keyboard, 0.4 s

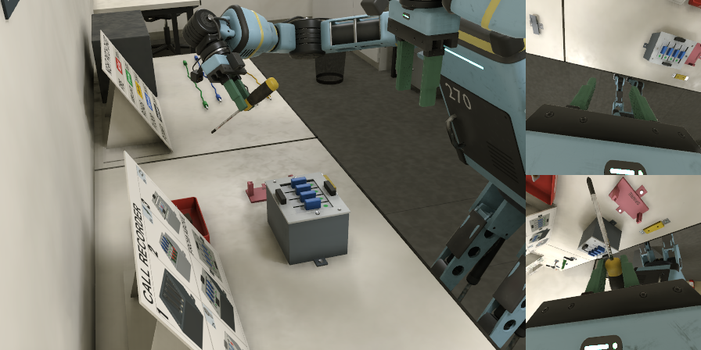R -58 479 1221, 47 72 -50, 41 33 85, 26. L 209 290 777, 0 100 0, -26 0 97, 60. Base. Camera 702, -2 48 88, 100 4 0

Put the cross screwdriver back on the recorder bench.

R> a27 f11 w34 i6 q9 j11 x26 L> d2 s4
